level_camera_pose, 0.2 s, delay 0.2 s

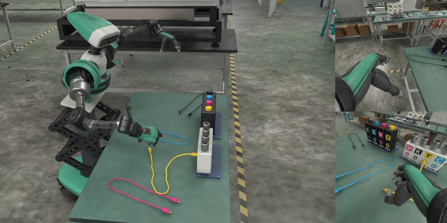R -109 869 1323, -8 87 49, 99 -1 16, 19, tips 17 24 107, 17 71 108, 6 44 74, -10 41 66, -22 39 59. L -4 708 2136, 4 84 -54, -100 1 -6, 96, tips 15 12 123, 21 -106 124, 4 -106 125, -13 -107 122, -28 -104 102. Base. Camera 1754, -1 48 88, 100 3 0
R473717581492587549599499516019t500500500i500500500m500500500r500500500l500500500 L499677784504584446400501494096t500500500i500500500m500500500r500500500l500500500 B500500500

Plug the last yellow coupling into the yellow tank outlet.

R473727581492587549599499516018
